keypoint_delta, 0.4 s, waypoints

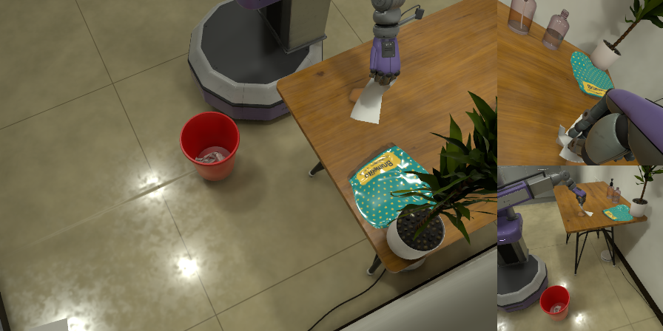R 354 1092 725, 4 100 -1, 4 -2 -100, 0, tips 16 40 123, 24 49 120, 6 49 124, -8 29 64, -17 31 56. Camera 1907, -2 92 40, 100 2 0

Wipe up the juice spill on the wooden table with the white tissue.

R500543530491501502491501502t505535479i495486493m498481488r500500499l501500501
